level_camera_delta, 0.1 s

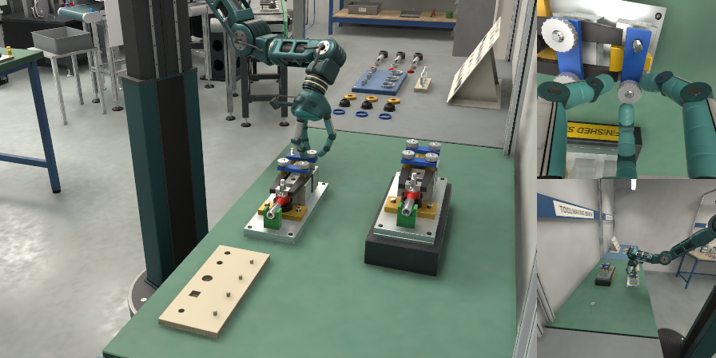R 97 568 1359, 0 100 0, 68 0 73, 33, tips 0 -25 152, 22 13 152, -22 12 152. Base. Camera 699, -1 43 90, 100 2 0

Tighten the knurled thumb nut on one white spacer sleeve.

R502500499500448500499t500501500i500500500m500500500 B500500500
